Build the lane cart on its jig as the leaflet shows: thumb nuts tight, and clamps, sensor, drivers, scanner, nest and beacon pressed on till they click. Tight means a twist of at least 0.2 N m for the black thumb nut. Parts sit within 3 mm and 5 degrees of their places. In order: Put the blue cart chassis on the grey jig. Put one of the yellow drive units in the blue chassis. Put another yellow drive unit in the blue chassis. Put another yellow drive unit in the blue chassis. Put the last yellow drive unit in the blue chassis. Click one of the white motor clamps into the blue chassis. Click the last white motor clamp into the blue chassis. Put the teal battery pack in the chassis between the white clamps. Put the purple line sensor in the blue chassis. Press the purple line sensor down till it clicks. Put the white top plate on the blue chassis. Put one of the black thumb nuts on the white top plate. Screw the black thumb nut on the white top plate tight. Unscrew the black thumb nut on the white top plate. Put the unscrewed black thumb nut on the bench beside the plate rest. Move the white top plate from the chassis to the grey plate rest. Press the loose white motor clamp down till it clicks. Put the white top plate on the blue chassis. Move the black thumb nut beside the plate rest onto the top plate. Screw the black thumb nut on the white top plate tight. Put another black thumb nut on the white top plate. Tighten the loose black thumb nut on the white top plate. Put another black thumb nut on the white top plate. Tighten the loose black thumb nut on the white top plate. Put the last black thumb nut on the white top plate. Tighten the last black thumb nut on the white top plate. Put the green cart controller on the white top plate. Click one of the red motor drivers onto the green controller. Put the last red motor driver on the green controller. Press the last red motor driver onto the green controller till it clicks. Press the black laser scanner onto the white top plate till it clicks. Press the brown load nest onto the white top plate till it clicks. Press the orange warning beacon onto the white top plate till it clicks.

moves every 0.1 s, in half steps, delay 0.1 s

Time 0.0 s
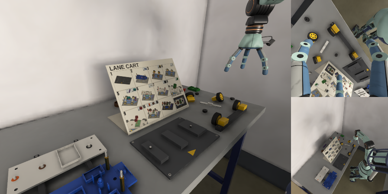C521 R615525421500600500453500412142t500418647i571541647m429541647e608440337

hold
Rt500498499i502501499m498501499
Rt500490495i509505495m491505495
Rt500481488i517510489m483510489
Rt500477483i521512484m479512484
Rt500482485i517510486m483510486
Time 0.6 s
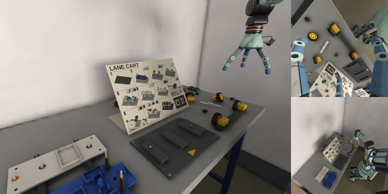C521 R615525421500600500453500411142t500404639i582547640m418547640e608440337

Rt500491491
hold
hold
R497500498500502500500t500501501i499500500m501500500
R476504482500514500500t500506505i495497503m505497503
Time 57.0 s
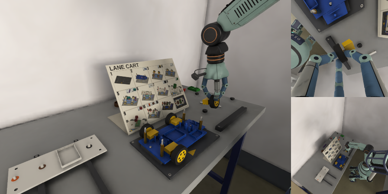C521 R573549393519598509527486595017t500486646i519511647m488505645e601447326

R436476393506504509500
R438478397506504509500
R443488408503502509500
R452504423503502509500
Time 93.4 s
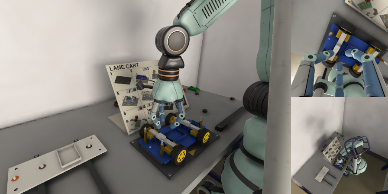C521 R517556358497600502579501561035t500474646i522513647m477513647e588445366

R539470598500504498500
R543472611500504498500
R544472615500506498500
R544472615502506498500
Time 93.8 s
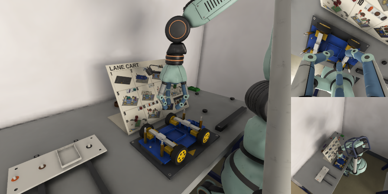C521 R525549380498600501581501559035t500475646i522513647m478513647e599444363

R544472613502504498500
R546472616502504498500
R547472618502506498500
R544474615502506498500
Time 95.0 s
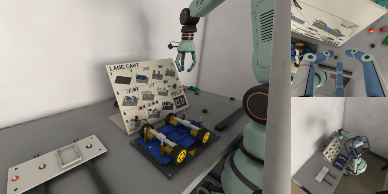C521 R554530454499600500587501549035t500475646i522513647m478513647e582446372

R534490615500504498500
R515514617500504498500
R492542609502506498500
R473566603502506498500
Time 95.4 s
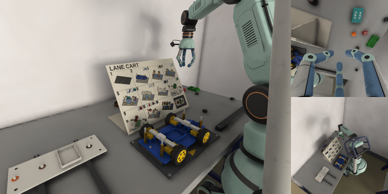C521 R560529479499600500589501546035t500475646i522513647m478513647e579454392

R461578592502506498500
R457582591
R457582589502504500500
R460580588502506500500
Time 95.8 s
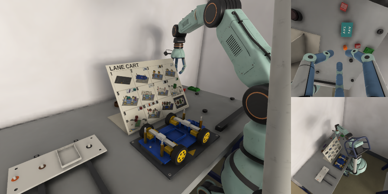C521 R552545499500600500590500543035t500475646i522513647m478513647e574470414

R465578572
R476574546502502500500
R487560522
R496540507
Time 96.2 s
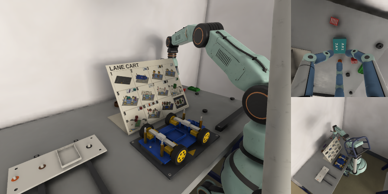C521 R546561512500600500592500540035t500475646i522513647m478513647e570489429

R500522502
hold
R498502500
hold
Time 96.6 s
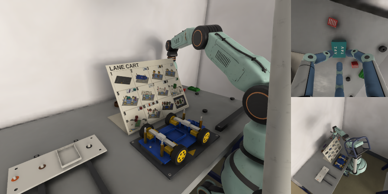C521 R546565513500600500592500540035t500475646i522513647m478513647e570491430

hold
hold
Rt500488500i510506500m490506500
Rt500477500i519511500m481511500
Rt500480500
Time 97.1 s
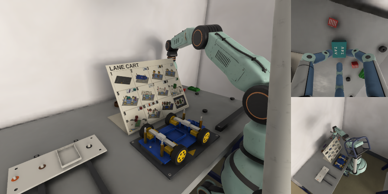C521 R546565513500600500592500540046t500468646i527516647m473515647e569491430

hold
hold
hold
R500512500
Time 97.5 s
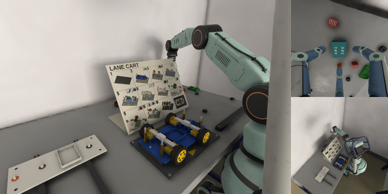C521 R546565513500600500592500540078t500452646i541524647m459523647e570491430

R498532500
R498546500
R498548500
R498542500
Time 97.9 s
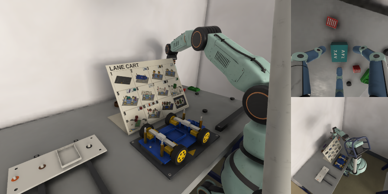C521 R545572513500600500592500540079t500452646i541524647m459524647e569493430

R500528500
R500516500
hold
hold
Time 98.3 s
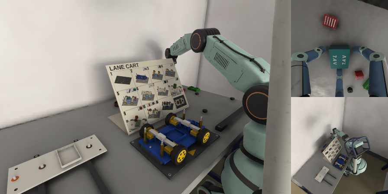C521 R545577513500600500592500540079t500452646i541524647m459524647e569495431

hold
Rt500516500i487492500m510494500
hold
hold
Rt500506500i495497500m506497499
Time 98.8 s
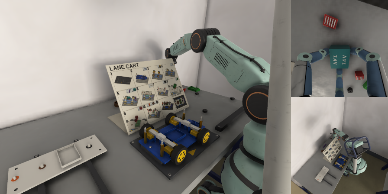C521 R545577513500600500592500540059t500464647i532518647m466520647e569495431

Rt500508499i491495499m508496498
Rt500511499i487493498m511494498
Rt500513497i484491496m513492496
Rt500514496i482489494m516491495
Rt500515495i480487492m518489494
Rt500516494i480485492m519488493
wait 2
R500476498498496500500
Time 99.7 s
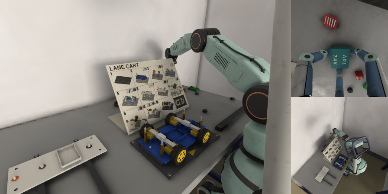C521 R545577513500600501592500540055t500466647i530518648m467519647e569495431

R504448493498492500500
R510416480500486500500
R515398464500482500500
R522388451500480500500
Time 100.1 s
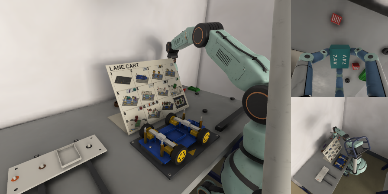C521 R547564510500600500588500547055t500466647i531518648m467519646e570489428

R529390441500478500500
R532394433498476500500
R531398429498476500500
R528402422498474500500
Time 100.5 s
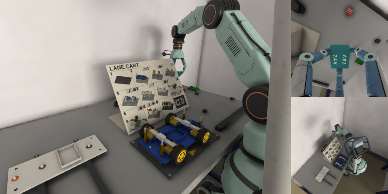C521 R553541497500600500579500562055t500466647i531518648m467519646e574471415

R526408413498474500500
R518424404498472500500
R508440389498470500500
R496466381498470498500
